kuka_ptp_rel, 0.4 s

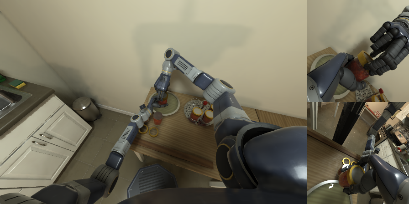R joints 26 75 -70 47 100 -111 -113, 519 -180 247, 0 0 -100, -75 66 0, 63, tips 15 7 125, 24 84 125, 6 86 125, -10 43 56, -22 42 51. L joints -27 20 -8 60 111 -20 -23, 521 -198 186, 0 -100 -7, -100 0 0, 58, tips 15 -10 125, 21 -84 126, 4 -84 126, -12 -85 122, -27 -93 108. Torso joints 689. Base. Camera 108 -19 742, 60 -14 -79, -23 -97 0

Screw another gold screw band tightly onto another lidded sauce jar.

R: PTP_REL {A1 5.11, A2 -2.89, A3 2.53, A4 6.82, A5 -0.30, A6 5.81, A7 13.21}
R: GRIP(47.1)
L: PTP_REL {A1 -0.03, A2 -0.02, A3 -0.03, A4 0.06, A5 -0.02, A6 0.07, A7 0.02}
L: GRIP(52.0)
L: SET_thumb({thumb_x -0.1, thumb_y -5.0, thumb_z 0.0})
L: SET_index({index_x 0.2, index_y 2.3, index_z 0.0})
L: SET_middle({middle_x 0.0, middle_y 0.3, middle_z 0.1})
L: SET_ring({ring_x 0.0, ring_y 1.9, ring_z 0.1})
